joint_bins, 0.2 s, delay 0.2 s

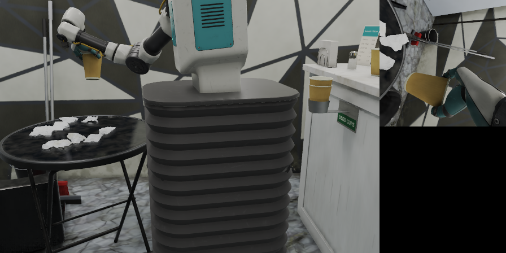R joints 37 48 78 -7 -101 -2, 394 -684 984, -59 -44 -67, 71 -68 -18, 75, tips 15 3 125, 24 92 126, 6 94 125, -10 42 58, -22 41 53. Torso joints 283. Base. Camera 175 904 1119, -13 -95 -29, -99 14 -1

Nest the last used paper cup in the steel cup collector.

131 123 123 102 131 127 159 128 128 128 128 128 128 128 128 128 128 128 128 128 128 128 128 128 128 128
